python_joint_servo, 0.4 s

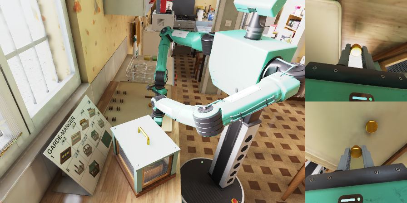R joints 69 80 -112 128 -123 60 -137, 335 -386 58, 0 0 -100, 25 -97 0, 26. L joints 76 0 -110 85 -103 70 57, 477 -115 53, -1 0 -100, 55 84 0, 26. Torso joints 850. Base. Camera 896 624 837, -37 -74 -56, -90 43 4
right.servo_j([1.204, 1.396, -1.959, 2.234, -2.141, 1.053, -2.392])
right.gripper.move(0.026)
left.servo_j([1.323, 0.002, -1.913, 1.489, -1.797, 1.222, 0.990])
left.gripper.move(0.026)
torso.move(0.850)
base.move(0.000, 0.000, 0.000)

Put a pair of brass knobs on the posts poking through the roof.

right.servo_j([1.239, 1.437, -1.922, 2.283, -2.089, 1.111, -2.420])
right.gripper.move(0.000)
left.servo_j([1.352, -0.020, -1.885, 1.517, -1.774, 1.260, 1.023])
left.gripper.move(0.000)
